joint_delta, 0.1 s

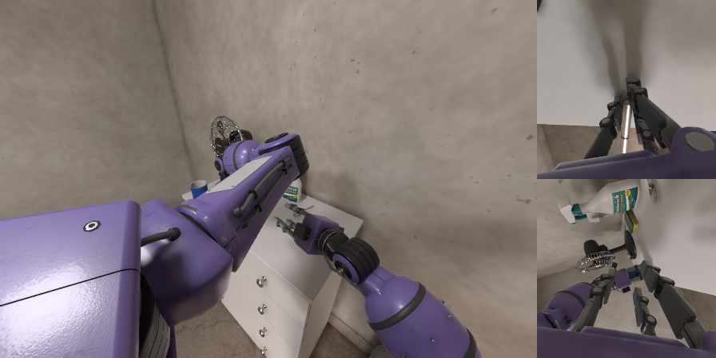R joints 57 16 -52 104 -144 35 131, 482 317 161, 32 92 -24, -53 -4 -85, 40. L joints 102 32 130 77 82 68 -70, 460 595 23, 0 -1 -100, 27 -96 1, 13. Torso joints 527. Camera 102 61 546, 65 58 -49, 67 -74 0

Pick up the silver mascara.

L514496487508493511537493
